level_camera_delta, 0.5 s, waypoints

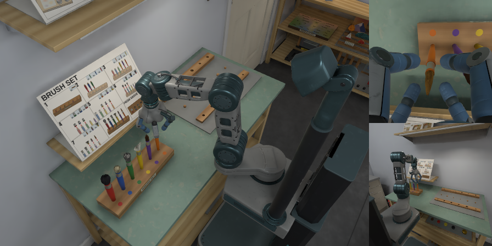R -125 990 817, 3 100 5, -98 3 -17, 47, tips 0 -34 157, 32 0 157, 0 33 157, -36 0 157. Base. Camera 1184, 0 76 65, 100 0 0

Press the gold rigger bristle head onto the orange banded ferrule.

R500493500500500500503t500499500i502500500m500502500r501500500 B500500500
